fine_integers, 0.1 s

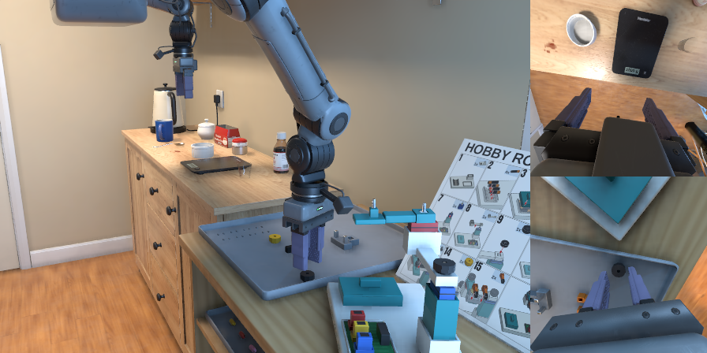R 296 -440 49, 0 0 -100, -92 -39 -1, 35. L 319 473 283, 0 0 -100, 0 -100 0, 94. Base. Camera -132 -1178 441, 40 88 -26, 91 -42 0
29580,-43991,4851,-26159,17286,-27,3488,31939,47277,28272,-31414,5,0,9400,0,0,0

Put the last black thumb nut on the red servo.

29575,-44003,4759,-26171,17265,-24,3488,31935,47276,28268,-31416,4,1,9400,5,-2,4
